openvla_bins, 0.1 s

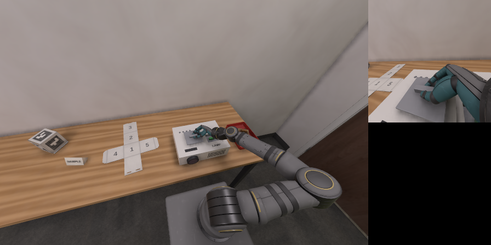R 60 75 728, -80 52 30, -20 -70 68, 3, tips 13 27 104, 14 48 105, 5 37 59. Base. Camera 694, 0 -70 -72

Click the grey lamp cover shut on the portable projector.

141 125 127 130 129 126 0 128 128 128 128 128 128 128 128 127 128 128 128
